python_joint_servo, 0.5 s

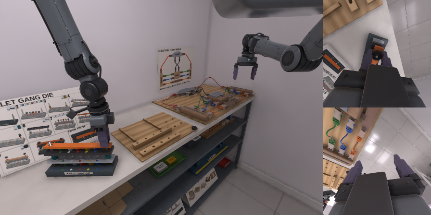R joints 29 -3 -4 74 -4 -104 9, 590 -188 259, 0 0 -100, 0 -100 0, 94. L joints -17 96 -67 114 -6 -18 16, 75 500 134, 0 0 -100, -98 -21 0, 29. Torso joints 788. Base. Camera -407 239 490, 91 8 -40, 8 -100 -2
right.servo_j([0.515, -0.058, -0.070, 1.293, -0.069, -1.811, 0.156])
right.gripper.move(0.094)
left.servo_j([-0.303, 1.677, -1.173, 1.993, -0.097, -0.315, 0.287])
left.gripper.move(0.029)
torso.move(0.788)
base.move(0.000, 0.000, 0.000)

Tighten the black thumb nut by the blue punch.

left.servo_j([-0.336, 1.678, -1.140, 1.993, -0.099, -0.317, -0.568])
left.gripper.move(0.026)
